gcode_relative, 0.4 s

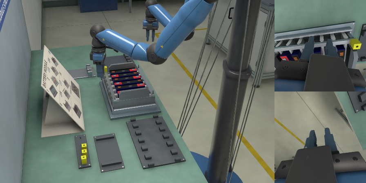R 336 -498 117, 0 0 -100, 100 -8 0, 24. L 552 11 130, 0 -1 -100, 3 -100 1, 31. Base. Camera 206 1384 895, 10 -84 -53, -99 -11 0

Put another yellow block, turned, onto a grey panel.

T2 G91 G1 X-3.3 Y89.5 Z-13.2 A0.4 B0.1 C-15.6 S31.4
